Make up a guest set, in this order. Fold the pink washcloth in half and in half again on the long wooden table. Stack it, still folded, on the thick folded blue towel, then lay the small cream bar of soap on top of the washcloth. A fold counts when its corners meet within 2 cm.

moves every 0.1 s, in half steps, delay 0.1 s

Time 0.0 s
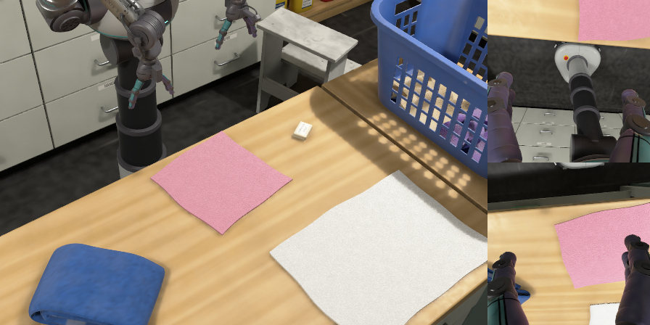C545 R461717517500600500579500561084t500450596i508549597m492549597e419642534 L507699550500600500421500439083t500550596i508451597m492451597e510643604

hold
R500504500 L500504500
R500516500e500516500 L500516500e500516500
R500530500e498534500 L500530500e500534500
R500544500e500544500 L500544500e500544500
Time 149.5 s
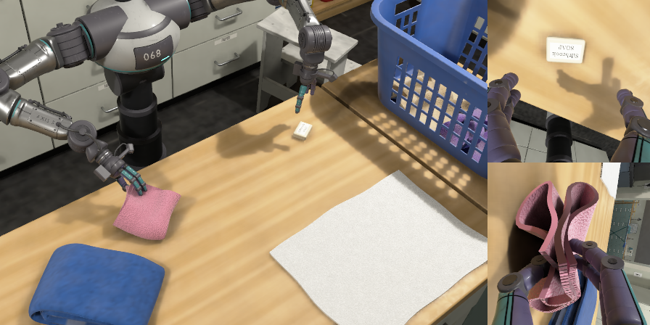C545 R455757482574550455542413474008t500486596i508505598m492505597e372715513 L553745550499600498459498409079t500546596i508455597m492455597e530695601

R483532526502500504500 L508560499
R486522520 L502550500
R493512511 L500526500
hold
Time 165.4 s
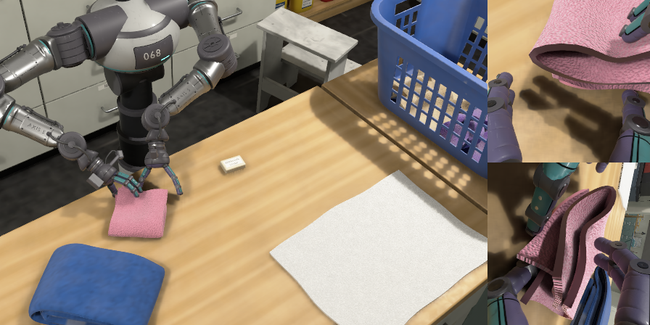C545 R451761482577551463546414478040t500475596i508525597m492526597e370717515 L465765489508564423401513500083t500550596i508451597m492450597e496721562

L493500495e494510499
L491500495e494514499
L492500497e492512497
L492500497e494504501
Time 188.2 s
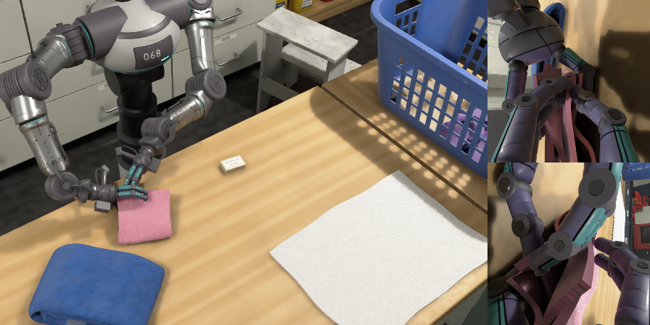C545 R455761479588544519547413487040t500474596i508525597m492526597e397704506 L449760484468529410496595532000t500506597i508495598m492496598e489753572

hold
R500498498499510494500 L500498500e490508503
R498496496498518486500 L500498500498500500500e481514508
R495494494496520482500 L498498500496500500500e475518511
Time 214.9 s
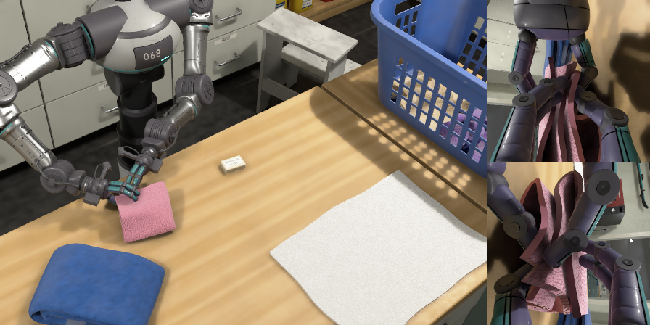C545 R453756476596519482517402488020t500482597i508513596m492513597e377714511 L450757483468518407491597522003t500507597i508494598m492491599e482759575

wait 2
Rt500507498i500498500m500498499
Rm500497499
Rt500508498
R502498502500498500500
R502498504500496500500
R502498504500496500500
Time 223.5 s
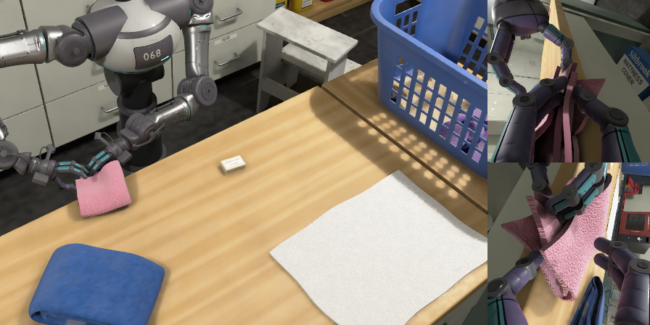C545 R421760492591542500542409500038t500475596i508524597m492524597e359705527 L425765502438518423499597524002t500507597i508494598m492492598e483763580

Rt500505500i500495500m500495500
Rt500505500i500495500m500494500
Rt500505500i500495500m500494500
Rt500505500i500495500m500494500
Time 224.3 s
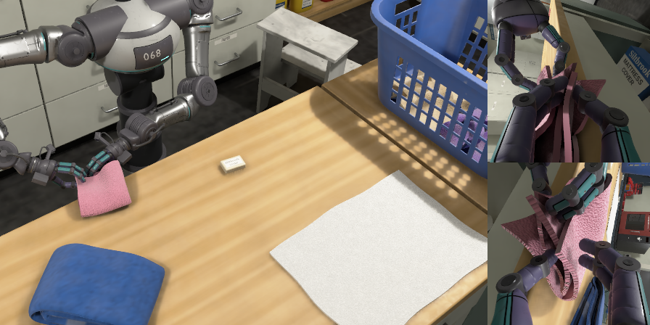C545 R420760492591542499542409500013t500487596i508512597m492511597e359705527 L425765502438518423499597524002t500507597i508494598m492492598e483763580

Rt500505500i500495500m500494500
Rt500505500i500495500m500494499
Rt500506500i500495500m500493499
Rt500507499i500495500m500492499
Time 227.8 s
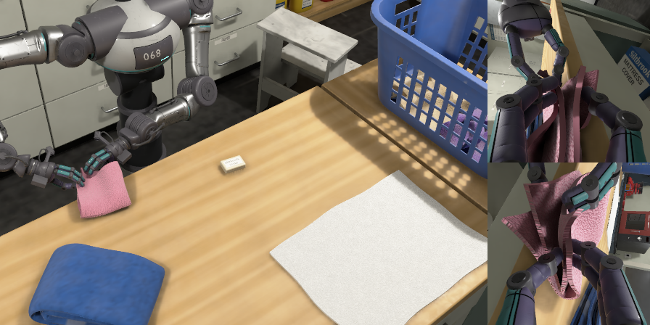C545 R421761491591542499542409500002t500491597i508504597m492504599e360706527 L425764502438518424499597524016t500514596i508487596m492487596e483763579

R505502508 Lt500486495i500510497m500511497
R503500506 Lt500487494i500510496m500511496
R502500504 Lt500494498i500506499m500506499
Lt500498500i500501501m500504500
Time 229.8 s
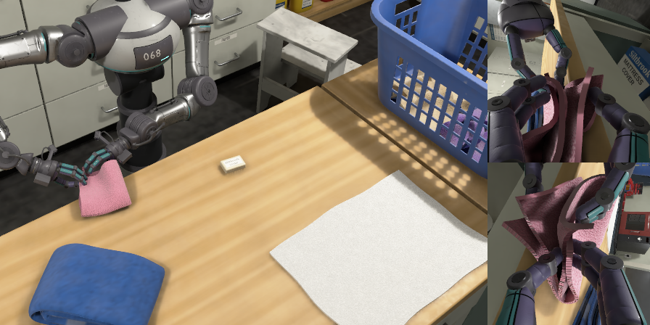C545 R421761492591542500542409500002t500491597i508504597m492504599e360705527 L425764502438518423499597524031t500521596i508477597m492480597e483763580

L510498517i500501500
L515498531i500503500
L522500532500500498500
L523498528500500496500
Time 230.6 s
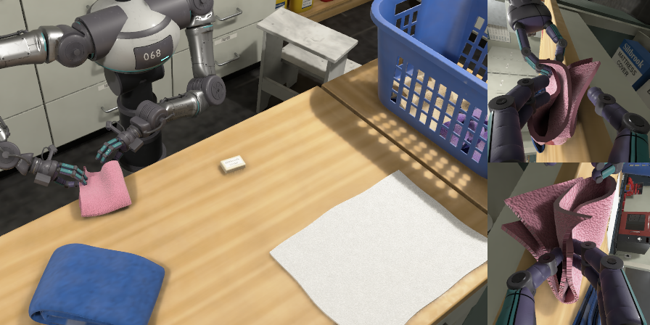C545 R421761493591542499542409500002t500491597i508504597m492504599e360705527 L433761509443528423511596527030t500521596i508479597m492480597e490766585

L513480495506496477500
L506490497
hold
hold
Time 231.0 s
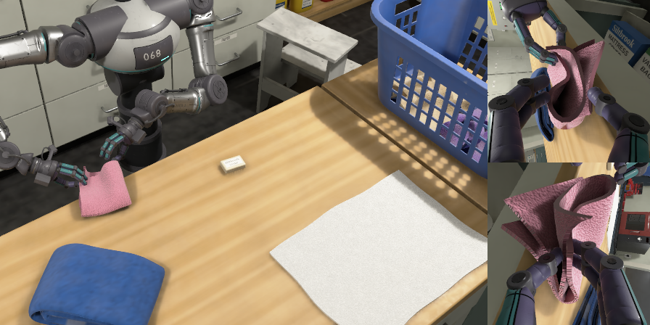C545 R421761493591542499542409500002t500491597i508504597m492504599e360705527 L435758509448536423520593530030t500521596i508479597m492480597e490764582

L501490490
L502482478500498500500
L501486472500496500500
L497494474500494500500
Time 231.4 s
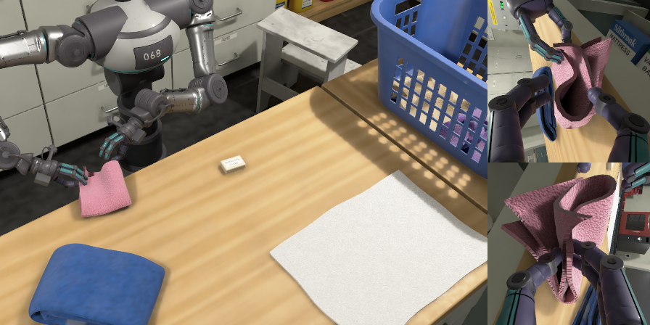C545 R421761493591542499542409500002t500491597i508504597m492504599e360705527 L435756506448536422520593530030t500521596i508479597m492480597e489761579

L493498477
L492500479500496500500
L492502481500496500500
L492504483500496500500
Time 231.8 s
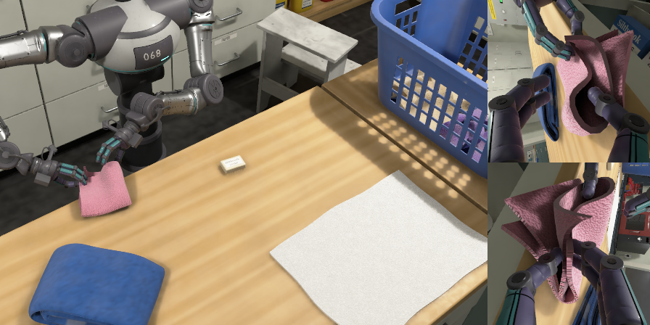C545 R421761493591542499542409500002t500491597i508504597m492504599e360705527 L434756501451536421519593531030t500521596i508479597m492480597e486759576

L490504485498496500500e493490489
L491504487e497488488
L495502492
L498500496
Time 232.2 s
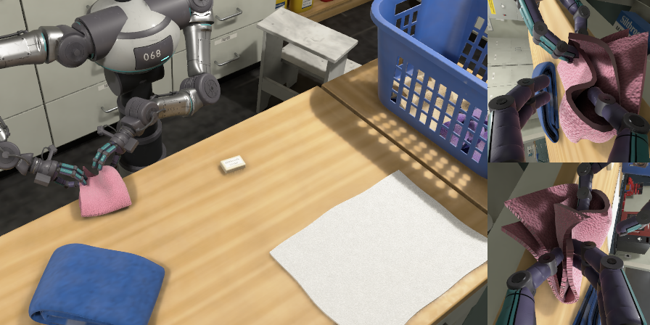C545 R421761493591542499542409500002t500491597i508504597m492505599e360705527 L432757498453535419518594530030t500521596i508479597m492480597e485757574

hold
hold
hold
hold
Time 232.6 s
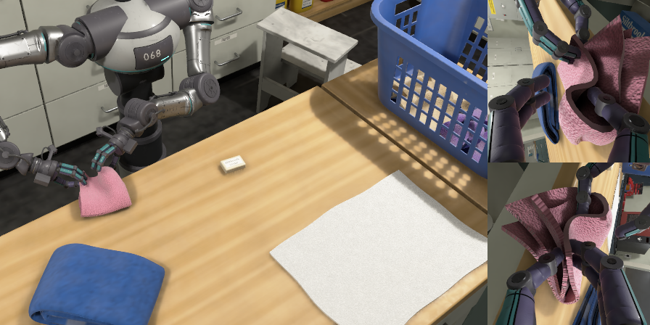C545 R421761492591542500542409500002t500491597i508503597m492505599e360705527 L432757497453535419518594530030t500521596i508479597m492480597e485757574

R500500500
Rt500513493i500493496m500490494
R498500500t500499497i500507499m500505497
Rt500488499i500516500m500515498 L500498500e506494495
R496498500t500487499i500517499m500516498 L498496500e509490493
R496498500t500488500i500513500 L498494500e507490493
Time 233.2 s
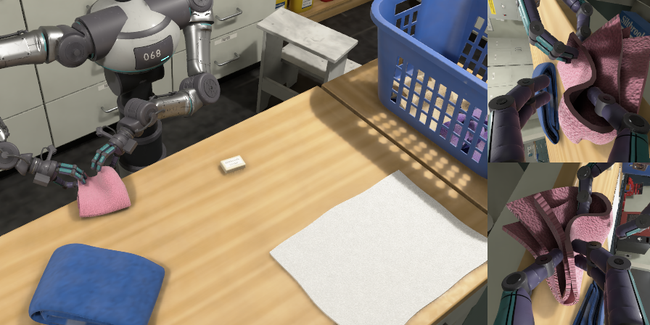C545 R421761492591542500542409500017t500485596i508513597m492513597e360705527 L432757497453535419518594530030t500521596i508479597m492480597e486756573

R494500501t500495500i500506500m500506500 L498492500e504494496
R492500501t500499500 L496492502e500496496
R488500501 L496490502
R486500500m500499500 L498490500
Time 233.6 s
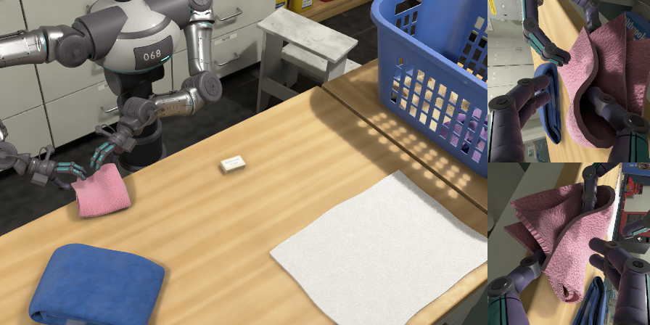C545 R419761493591542500542409500033t500478596i508522597m492522597e360705527 L431755497453535419518594530030t500521596i508479597m492480597e486755573

R486498500m500499500 L498492500
R488498501 L498494500e504492496
R488500501 L498494502e507490493
R490500501 Le508492495
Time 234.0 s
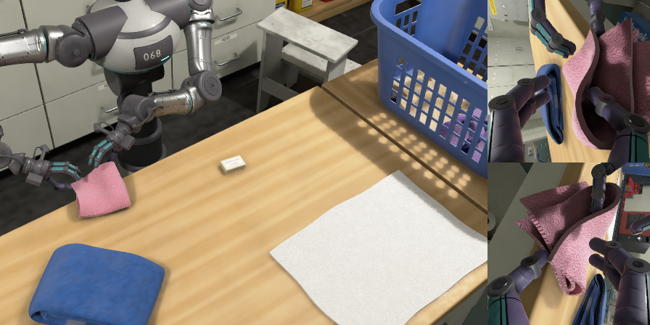C545 R416761493591542499542409500033t500478596i508522597m492521597e359704528 L431754497453535419518594530030t500521596i508479597m492480597e487754572

hold
hold
R500500500 L500500500
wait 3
R485506510501502488500 L496502496
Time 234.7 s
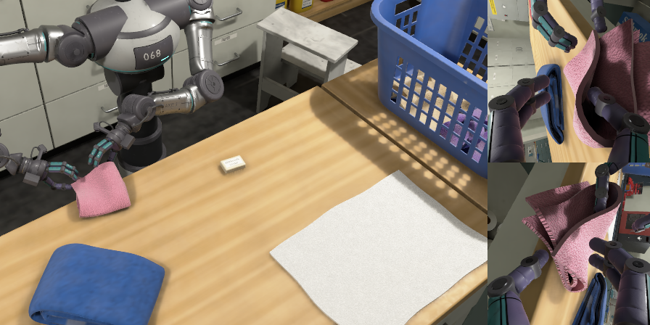C545 R415761493591542499542409500033t500478596i508522597m492521597e359704528 L431753498453535419518594530030t500521596i508479597m492480597e487753571

R474514519499504474500 L491504491
R476522521499504470500 L489506489
R486526518499502472500 L489506491
R493528513499502474500 L491506491
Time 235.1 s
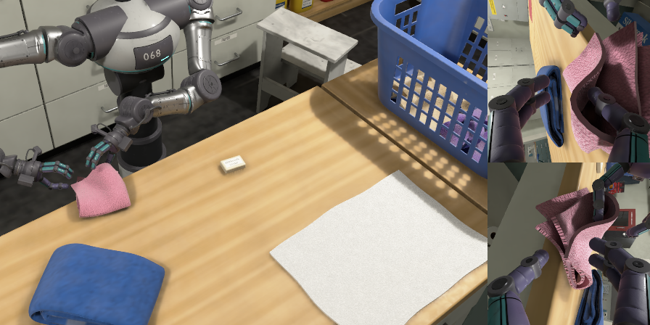C545 R411765496597524497524403499033t500478596i508522597m492521597e358710528 L428755496453535419518594530030t500521596i508479597m492480597e485752571

R497528510500502478500 L491504493
R501518508499502488500 L495502494
hold
R500500500500500500500
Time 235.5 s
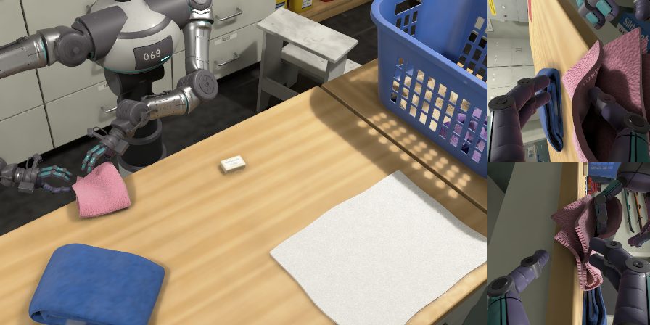C545 R411769498599514496514401500033t500478596i508522597m492521597e358715526 L427755494453535419518594530030t500521596i508479597m492480597e484752570

R500500500
Rt500498500i500502500m500502500 Lt500498500i500503499m500502500
Rt500495500i500505500m500506500 Lt500495500i500506499m500505500
Rt500494500i500505500
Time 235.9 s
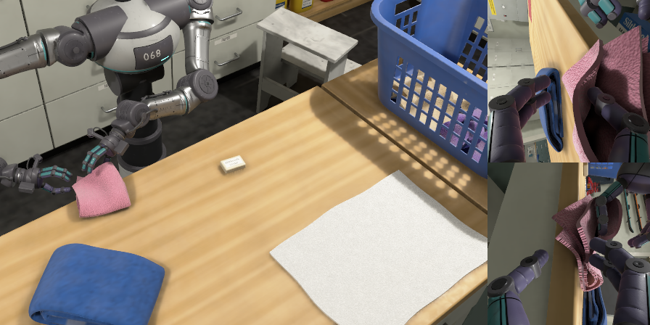C545 R411769498599514496514401500038t500475596i508524597m492524597e358715526 L427755494453535419518594530024t500518596i508483597m492483597e484752570

Rt500496500i500504500 Lt500495500i500505500m500505500
Lt500495500i500504500m500505500
Lt500495500i500504500m500505500
Lt500495500i500504500m500505500
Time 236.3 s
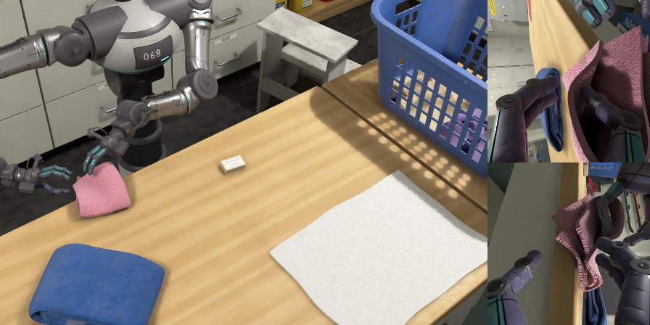C545 R411769498599514496514401500044t500472596i508527597m492527597e358715526 L427755494453535419518594530014t500513596i508487596m492488597e484752570

Lt500495500i500504500m500505500
Lt500495500i500504500m500505500
Lt500495500i500504500m500505500
Lt500495500i500505500m500505500
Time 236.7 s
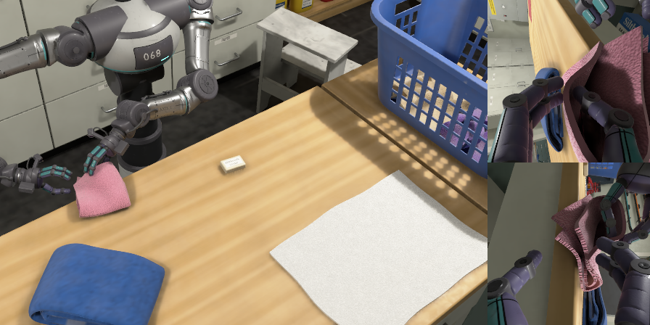C545 R411769498599514496514401500044t500472596i508527597m492527597e358715526 L427755494453535419518594530004t500508596i508491597m492493597e484752570

Lt500495500i500505500m500506500
Lt500494499i500506499m500507499
Lt500494499i500507499m500508499
Lt500497498i500507499m500509498
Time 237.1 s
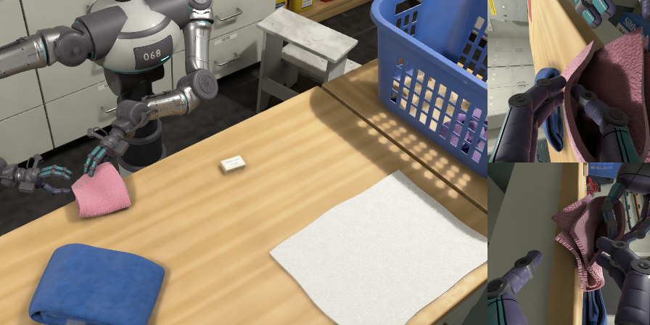C545 R411769498599514496514401500044t500472596i508527597m492527597e358715526 L427755494453535419518594530003t500508598i508493598m492494599e484752570

Lt500497498i500508499
Li500509499
Lt500491496i500506497m500508496
Lt500484493i500510494m500512494
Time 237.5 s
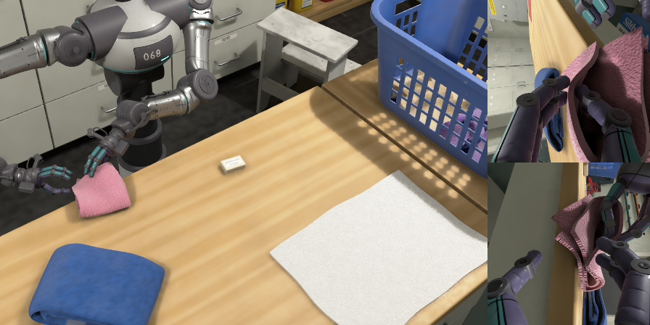C545 R411769498599514496514401500044t500472596i508527597m492527597e358715526 L427755494453535419518594530002t500510598i508496599m492497599e484752570

Lt500478488i500514491m500516491
Lt500477487i500516491m500518490
hold
Li500515492
L500498502
hold
L500498500
Le506492495
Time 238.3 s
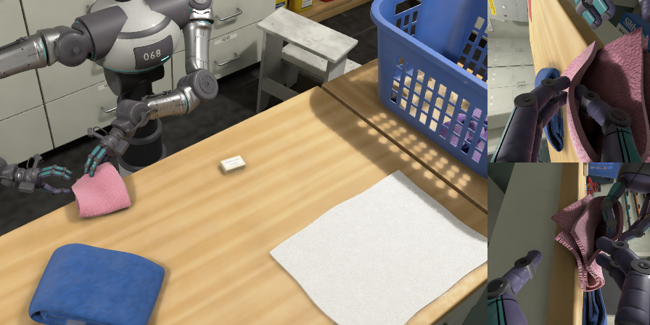C545 R411769498599514496514401500044t500472596i508527597m492527597e358715526 L427755494453535419518594530002t500509598i508496598m492497599e484752570

L500496500
R502500500 Le508490495
R512500501
R524498501
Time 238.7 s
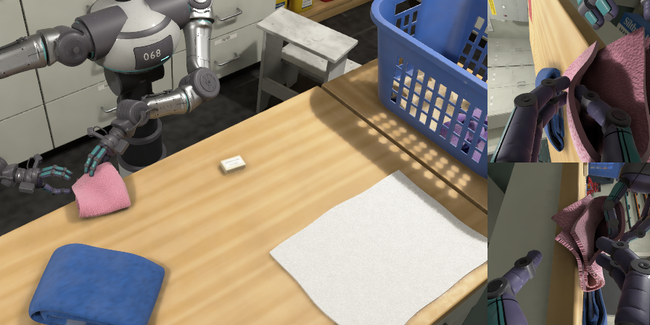C545 R412769498599514496514401500044t500472596i508527597m492527597e358716526 L427755494453535419518594530002t500509598i508496598m492497599e485750569

R530496501
R528496503
R523496504
R516494502
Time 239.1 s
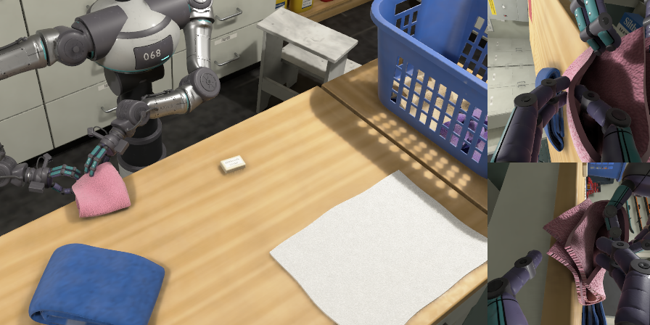C545 R417769498599514496514401500044t500472596i508527597m492527597e359716526 L427755494453535419518594530002t500509598i508496598m492497599e485750569

R510490503
R502488504
R500490502
hold
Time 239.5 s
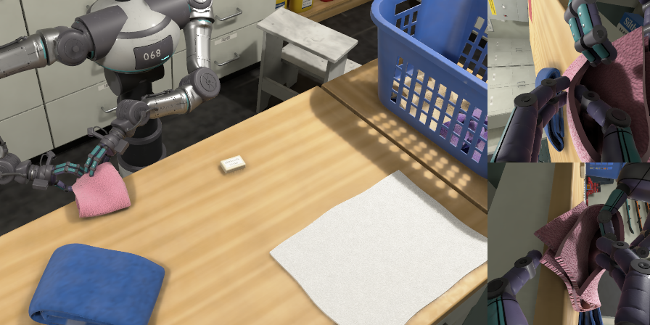C545 R419766499599514496514401500044t500472596i508527597m492527597e358715527 L427755494453535419518594530002t500509598i508496598m492497599e485750569

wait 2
Rt500504500i500496500m500497500
R500498498t500505500i500495500m500495500
Rt500505500i500495500m500495500
R500496498t500505500i500495500m500495500
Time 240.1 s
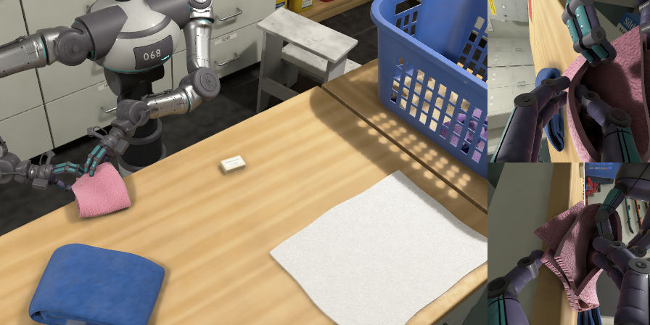C545 R419766498599514496514401500036t500476596i508523597m492523597e358715527 L427755494453535419518594530002t500509598i508496598m492497599e485750569

Rt500505500i500495500m500495500
R500496498t500505500i500495500m500495500
Rt500505500i500495500m500495500
R498498500t500505500i500495500m500495500
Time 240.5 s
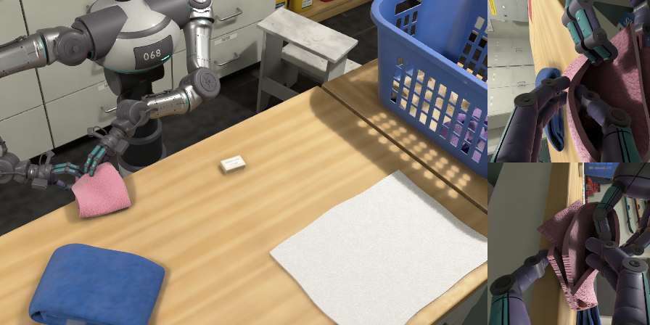C545 R419766498599514496514401500025t500482596i508518597m492518597e358715527 L427755494453535419518594530002t500509598i508496598m492497599e485750569

R498498502t500505500i500495500m500495500
R498496500t500505500i500495500m500495500
R500498500t500505500i500495500m500495500
Rt500505500i500495500m500495500
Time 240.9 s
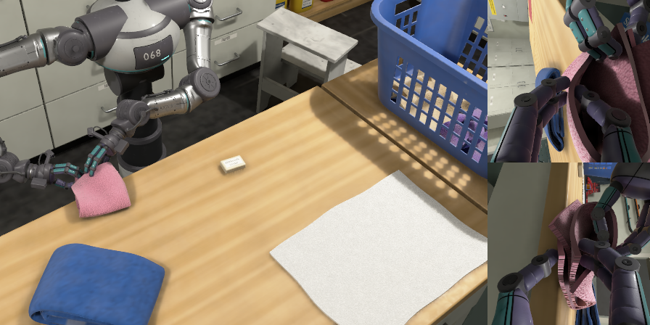C545 R418765498599514496514401500013t500488596i508512597m492512597e358714527 L427755494453535419518594530002t500509598i508496598m492497599e485750569

Rt500505500i500495500m500495500
Rt500505500i500494500m500495500
Rt500506500i500494500m500494500
Rt500507499i500493499m500493499
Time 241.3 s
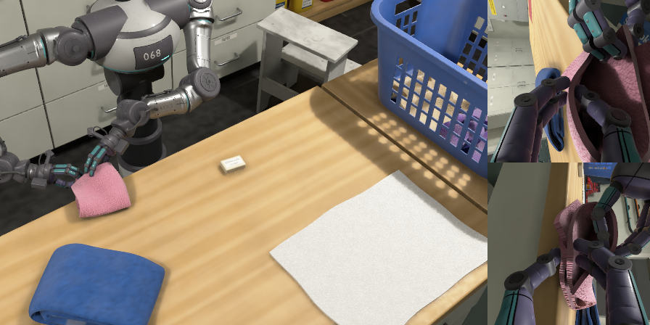C545 R418765498599514496514401500007t500491598i508508598m492509598e358714527 L427755494453535419518594530002t500509598i508496598m492497599e485750569

Rt500504499i500492499m500492499
Rt500503498i500491498m500491498
Ri500490498m500490498
Ri500491498m500490498
Rt500510497i500493497m500493497
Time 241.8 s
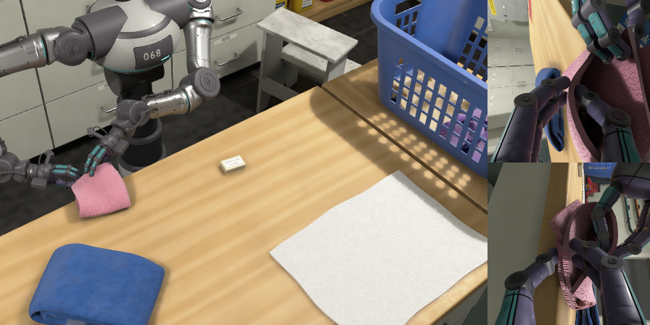C545 R418765498599514496514401500007t500487598i508504599m492505599e358714527 L427755494453535419518594530002t500509598i508496598m492497599e485750569

Rt500518493i500488494m500489494
Rt500524489i500484491m500484491 L502498502
Rt500523487i500483490m500483490 L509496505500502500500
L517492508500504500500
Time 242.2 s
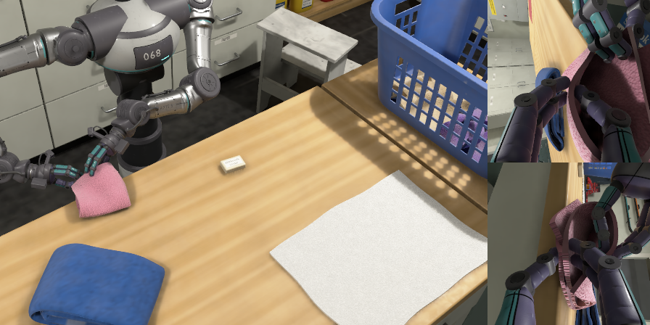C545 R418765498599514496514401500004t500489598i508504599m492506598e358714527 L428754495452535420518594530002t500509598i508496598m492497599e486750569

Rt500522488 L521492510500506500500
Rm500483491 L519494510500506500500
L517496512500508500500
L515498512500510500500
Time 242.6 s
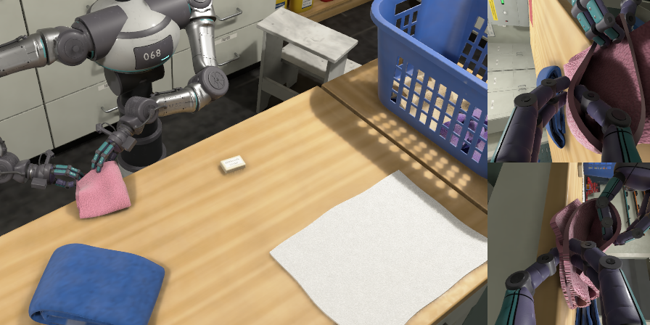C545 R418765498599514496514401500004t500490598i508504598m492506598e358714527 L432753497448535422520594529002t500509598i508496598m492497599e492749570

L513502513500512500500t500478488
L513504513502512500500
L511502513500512500500
L512504515500512500500
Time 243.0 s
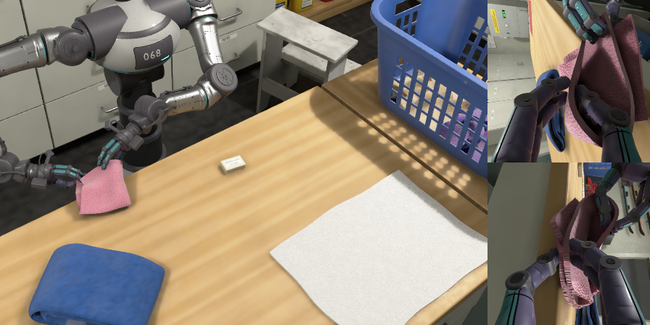C545 R418765498599514496514401500004t500490598i508505598m492506598e358714527 L435754500441535427522594527002t500509598i508496598m492497599e498747571

L508504515500512500500
L505504511500510500500
L503504506
hold
